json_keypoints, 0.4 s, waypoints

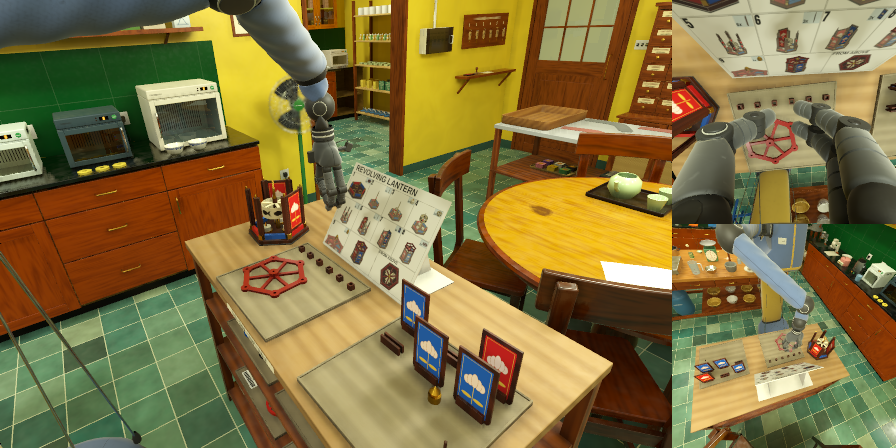R 903 -237 229, 3 -3 -100, -20 -98 3, 21, tips 0 -23 177, 15 21 178, -15 21 178. Base. Camera 307 -1088 679, 52 72 -45, 80 -60 -5
{"arm": {"points": [899.3, -233.3, 348.8, 906.8, -216.7, 228.4, 898.5, -257.3, 229.4], "thumb": [0.0, -22.6, 176.9], "index": [15.2, 21.3, 178.2], "middle": [-15.2, 21.3, 178.3]}, "base": [0.0, 0.0, 0.000]}

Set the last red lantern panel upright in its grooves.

{"arm": {"points": [889.8, -383.9, 338.4, 903.0, -368.5, 218.1, 880.4, -405.2, 218.7], "thumb": [0.0, -23.9, 176.9], "index": [15.2, 22.2, 178.2], "middle": [-15.2, 21.9, 178.2]}, "base": [0.0, -0.1, 0.000]}
